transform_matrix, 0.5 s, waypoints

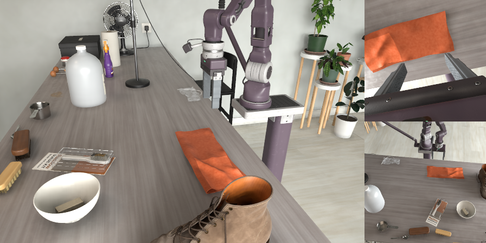R 349 138 166, 0 2 -100, -1 -100 -2, 87. Camera 631 966 510, -19 -88 -44, -98 22 0
matrix: 1.000 -0.007 0.000 0.349 -0.007 -1.000 0.018 0.138 0.000 -0.018 -1.000 0.166; gripper: 0.087

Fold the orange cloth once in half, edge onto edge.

matrix: 1.000 -0.006 -0.008 0.371 -0.006 -1.000 0.003 0.209 -0.008 -0.003 -1.000 0.227; gripper: 0.110
